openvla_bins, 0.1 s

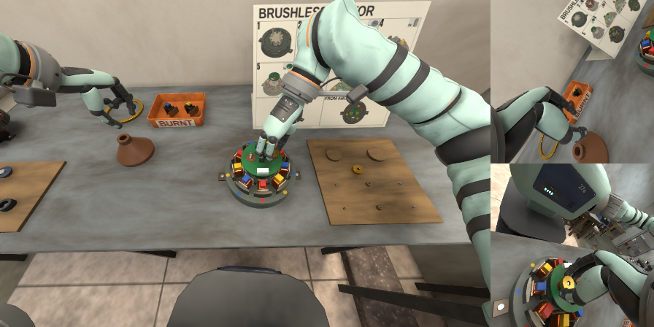R 61 -25 351, 2 55 84, -75 56 -35, 19, tips 12 23 104, 21 54 105, 5 55 105. L -249 -96 339, 2 54 84, -32 80 -51, 16, tips 13 -19 104, 13 -59 105, 6 -36 62. Base. Head 3 41. Camera 1230, -1 -54 -84

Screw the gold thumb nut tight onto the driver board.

128 129 128 128 149 160 11 128 128 128 128 128 128 128 128 128 128 128 128 128 128 128 51 128 128 128 128 128 128 128 128 128 128 128 128 128 128
